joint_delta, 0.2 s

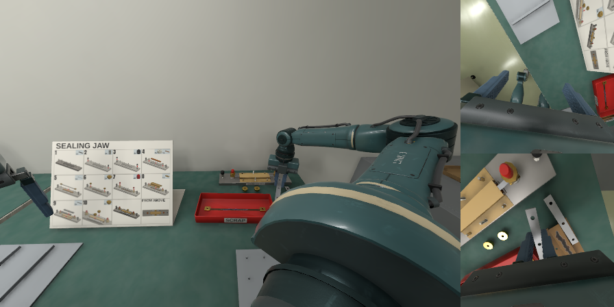R joints 56 112 -73 99 100 -73 58, 247 -605 895, -1 0 -100, -94 -33 1, 17. L joints 113 17 -92 79 -69 98 -117, 479 43 1088, 0 0 -100, 0 -100 0, 110. Torso joints 353. Base. Head -51 28. Camera 86 -71 1310, 55 -69 -47, -78 -63 0

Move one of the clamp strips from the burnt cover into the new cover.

R510442564442480424750492 L499500500500500499500500 B500500500
